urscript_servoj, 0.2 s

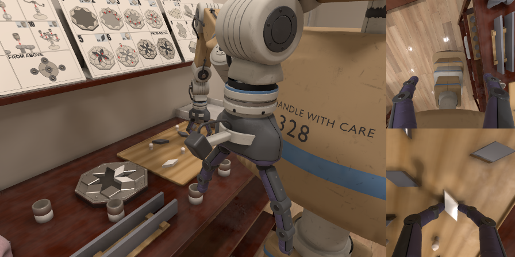R joints 50 129 -142 100 -3 15 -60, -155 -608 787, 0 0 -100, -49 87 0, 25, tips 0 -20 146, 0 22 146. L joints 125 -14 -89 87 -84 32 -77, 283 -32 1032, 0 0 -100, 0 -100 0, 126, tips 0 75 146, 0 -74 147. Torso joints 468. Base. Camera 513 140 1276, -59 -70 -40, -77 64 1
servoj([0.8708, 2.2460, -2.4852, 1.7430, -0.0469, 0.2549, -1.0460]) # right
rq_move(205) # right
set_thumb([0.000, -0.020, 0.146]) # right
set_index([0.000, 0.022, 0.146]) # right
servoj([2.1739, -0.2524, -1.5551, 1.5147, -1.4597, 0.5613, -1.3376]) # left
rq_move(0) # left
set_thumb([0.000, 0.075, 0.146]) # left
set_index([0.000, -0.074, 0.147]) # left
set_torso([0.468])
set_base([0.000, 0.000, 0.0000])

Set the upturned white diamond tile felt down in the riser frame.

servoj([0.8219, 2.2696, -2.4438, 1.7637, -0.0500, 0.2732, -1.0446]) # right
rq_move(235) # right
set_thumb([0.000, -0.013, 0.144]) # right
set_index([0.000, 0.013, 0.144]) # right
set_base([0.000, 0.000, 0.0004])
